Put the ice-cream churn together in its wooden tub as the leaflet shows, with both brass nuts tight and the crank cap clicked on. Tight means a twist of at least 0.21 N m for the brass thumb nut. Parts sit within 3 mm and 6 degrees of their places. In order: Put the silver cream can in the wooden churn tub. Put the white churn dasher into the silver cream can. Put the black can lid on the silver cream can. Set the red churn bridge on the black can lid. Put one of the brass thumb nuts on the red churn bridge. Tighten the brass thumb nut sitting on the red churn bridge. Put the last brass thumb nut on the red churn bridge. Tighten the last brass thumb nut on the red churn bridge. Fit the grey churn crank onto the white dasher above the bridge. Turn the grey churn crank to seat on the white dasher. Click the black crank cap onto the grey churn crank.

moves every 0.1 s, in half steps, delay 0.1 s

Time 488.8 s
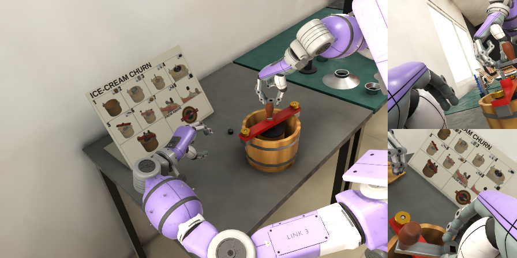C537 R535639454496600494417500556017t515530624i524560625m506564625r490543556e618616483 L485654432555567551476571433043t515482624i523424625m507424625r490460566e496650338

R500506497
R501506499
R500504500
hold
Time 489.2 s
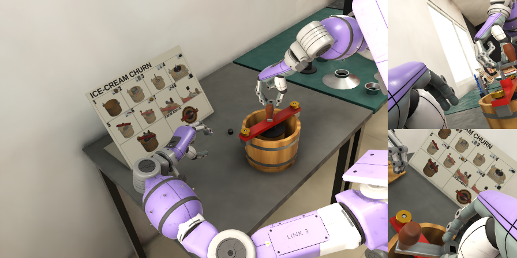C537 R536640454496600494417500556017t515530624i524560625m506564625r490543556e618616483 L485654432555567551476571433043t515482624i523424625m507424625r490460566e496650338

R500500500
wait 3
R500502500
R500502500500502500500
R500504500
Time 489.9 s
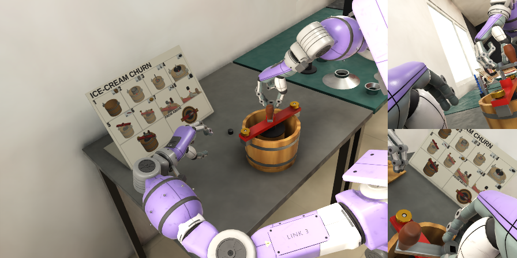C537 R536641454496600494417500556017t515530624i524560625m506564625r490543556e618617483 L485654432555567551476571433043t515482624i523424625m507424625r490460566e496650338

R500506500
R500508500500502500500
R499506501
R500504500
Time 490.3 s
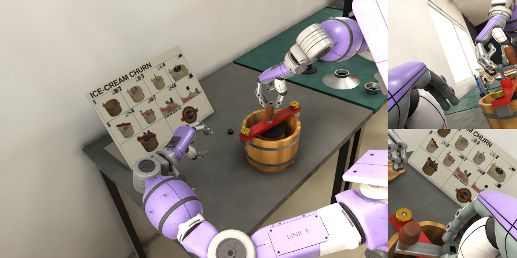C537 R535642454496600495418500557017t515530624i524560625m506564625r490543556e618617483 L485654432555567551476571433043t515482624i523424625m507424625r490460566e496650338

R500504500
hold
hold
hold
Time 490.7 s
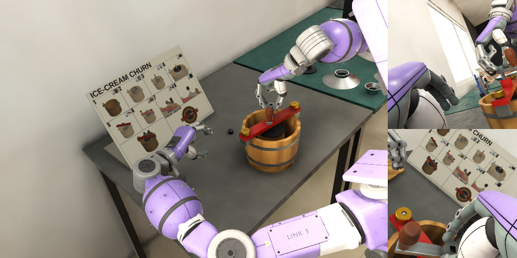C537 R535642454496600495418500557017t515530624i524560625m506564625r490543556e618617483 L485654432555567551476571433043t515482624i523424625m507424625r490460566e496650338

R500502500t500522492
R500504500
R500506500
R500508500
R500510500
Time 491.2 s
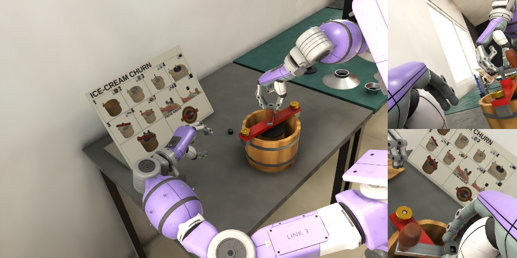C537 R535644454496600494418500557017t515530624i524560625m506564625r490543556e618618483 L485654432555567551476571433043t515482624i523424625m507424625r490460566e496650338

R500510500
R500508500
R500508500
R501508499497500500500
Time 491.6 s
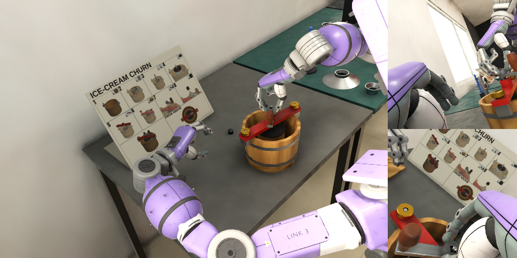C537 R535646454496600495418500557017t515530624i524560625m506564625r490543556e618619484 L485654432555567551476571433043t515482624i523424625m507424625r490460566e496650338

hold
R500502500
hold
hold
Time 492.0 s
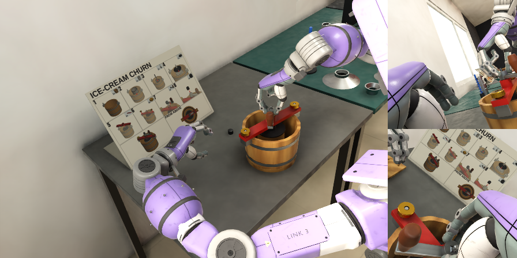C537 R535647454496600493418501557017t515530624i524560625m506564625r490543556e618620484 L485654432555567551476571433043t515482624i523424625m507424625r490460566e496650338

hold
R500504500
R500506500
R501506499
hold
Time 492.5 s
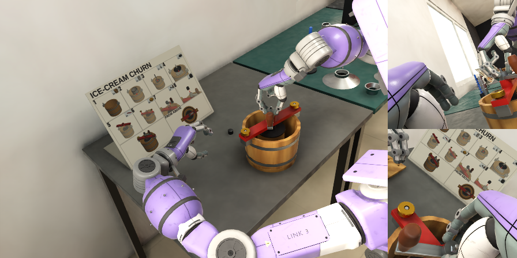C537 R535647454496600494418500557017t515530624i524560625m506564625r490543556e618620484 L485654432555567551476571433043t515482624i523424625m507424625r490460566e496650338

R500504500 L500500500
hold
hold
R500504500500496500500
R500504500500488500500
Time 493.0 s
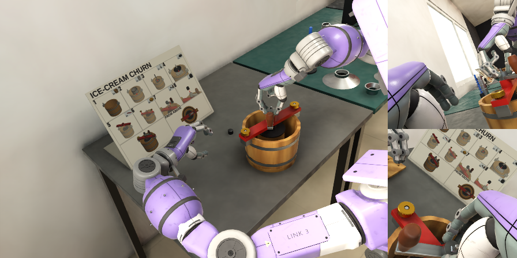C537 R535647454496600494418500557017t515530624i524560625m506564625r490543556e618620484 L485654432555567551476571433043t515482624i523424625m507424625r490460566e496650338

R501504501500478500500
R501502501500470500500
R501502501500468500500
R503502500499466499500
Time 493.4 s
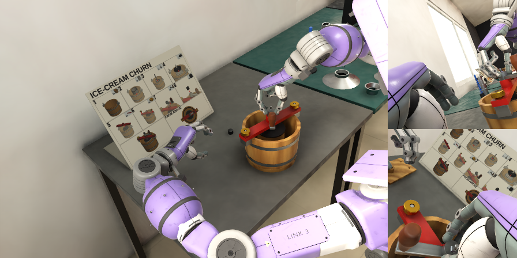C537 R536647454497600493408500540017t515530624i524560625m506564625r490543556e621623485 L485654432555567551476571433043t515482624i523424625m507424625r490460566e496650338

R503500500499466499500
R501500501500468500500
R501500501500468500500
R500500500500466500500
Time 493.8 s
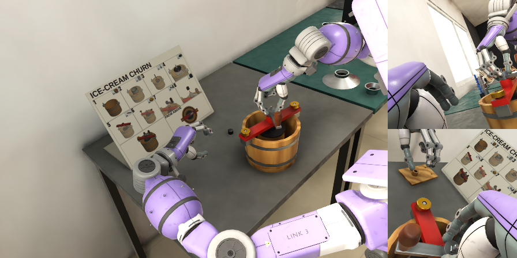C537 R536647454498600493402500519017t515530624i524560625m506564625r490543556e623626486 L485654432555567551476571433043t515482624i523424625m507424625r490460566e496650338

R500498500500466500500
R500498503500468500500
R500498503500474500500
R500498500500480500500
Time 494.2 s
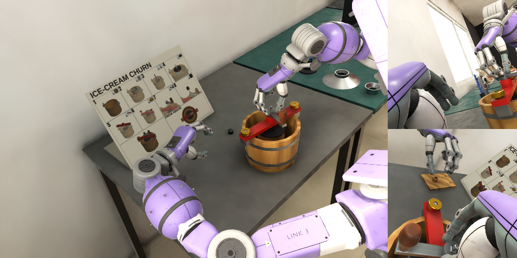C537 R536647454500600493400500496017t515530624i524560625m506564625r490543556e623628487 L485654432555567551476571433043t515482624i523424625m507424625r490460566e496650338

R500498500500488500500
hold
hold
R500500500t501519494i498493498m500488495
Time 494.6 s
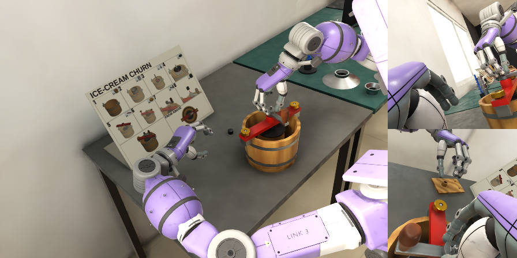C537 R536647454501600493401500488017t515530624i524560625m506564625r490543556e623629487 L485654432555567551476571433043t515482624i523424625m507424625r490460566e496650338

Rt500508498i499497499m500495498
Rt500499500i500501500m500501500
Rt500499500
Rt500499500i500502500m500502500
Rt500498500i500502500m500502500
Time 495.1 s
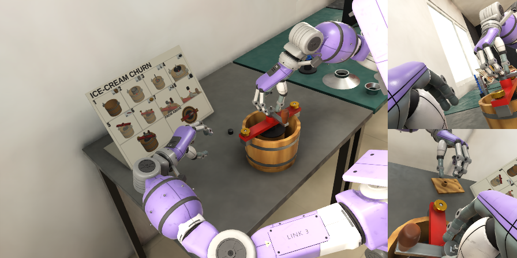C537 R536647454501600493401500488021t515528624i524562625m506566625r490543556e623629487 L485654432555567551476571433043t515482624i523424625m507424625r490460566e496650338

Rt500496500i500504500m500504500
hold
Rt500498500i500504500m500501500r500499502
Ri500503500r500499505
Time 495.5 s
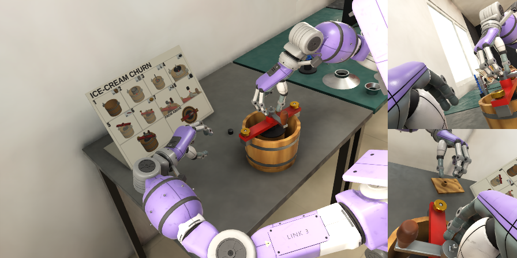C537 R536647454501600493401500488028t515525624i524566625m506570625r490543556e623629487 L485654432555567551476571433043t515482624i523424625m507424625r490460566e496650338

Rr500497506
Ri500502500r500498506
Rr500499505
hold
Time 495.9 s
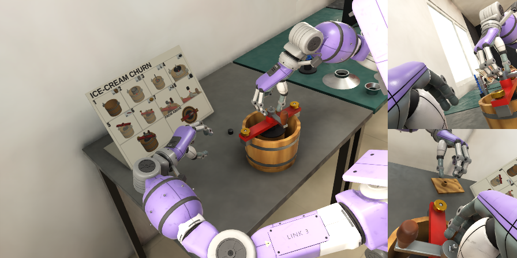C537 R536647454501600493401500488029t515524624i524569625m506569625r490540563e623629487 L485654432555567551476571433043t515482624i523424625m507424625r490460566e496650338

Rr500500502
hold
R500500500503506500500r500500501
R499498501504514501500
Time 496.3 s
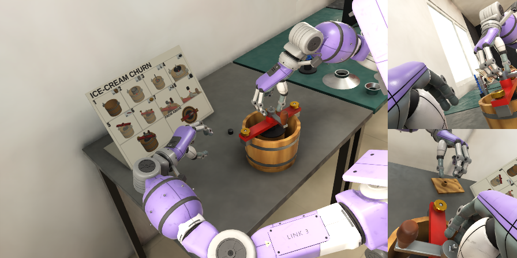C537 R536647454501600494401500490030t515524624i524569625m506569625r490540566e623628487 L485654432555567551476571433043t515482624i523424625m507424625r490460566e496650338

R499496501507522501500e506480500
R500496503508530500500
R501496501508536500500
R500498500506538500500
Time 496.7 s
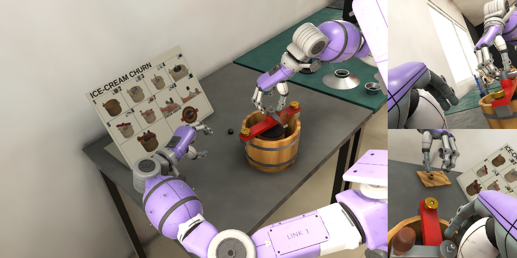C537 R536646455500600499401500511030t515524624i524569625m506569625r490540566e623624486 L485654432555567551476571433043t515482624i523424625m507424625r490460566e496650338

R499500501503538500500
R499500501500536500500
R500500500500536500500
R500500500500536500500
